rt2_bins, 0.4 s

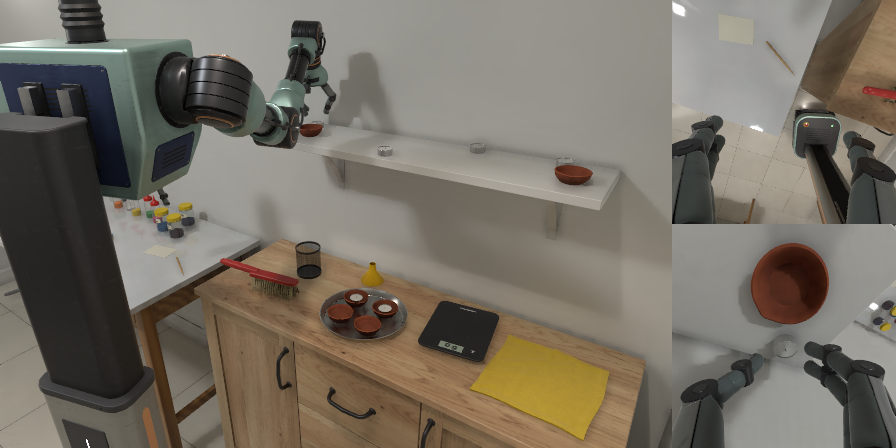R 715 -150 523, 39 9 -92, -21 98 0, 43, tips 0 -31 145, 12 30 147, -12 30 147. L 482 336 273, 0 0 -100, 0 -100 0, 126, tips 0 75 145, 12 -74 147, -12 -74 147. Base. Camera -648 -700 834, 85 31 -43, 33 -94 -2

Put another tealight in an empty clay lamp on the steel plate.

0 143 134 124 123 145 105 167 128 128 128 128 128 128 128 128 128 128 128 128 128 128 128 0 128 128 128 128 128 128 128 128 128 128 128 128
